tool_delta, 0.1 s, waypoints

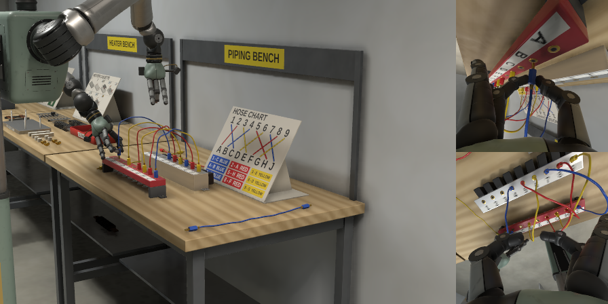R -269 313 2342, 0 100 -2, 26 -2 -97, 24, tips 0 -22 129, 23 103 129, 0 20 131, -23 103 129. L -423 506 2413, 61 74 -28, 40 2 92, 6, tips 0 13 144, 23 -84 143, 0 -11 145, -23 -78 145. Base. Camera 608, 0 21 98, 100 0 0

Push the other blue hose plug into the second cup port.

R501500500500500502499t500500500i500500500m500499500r500501500 L512500512500499500494t500477487i500494496m500535478r500500500 B500500500
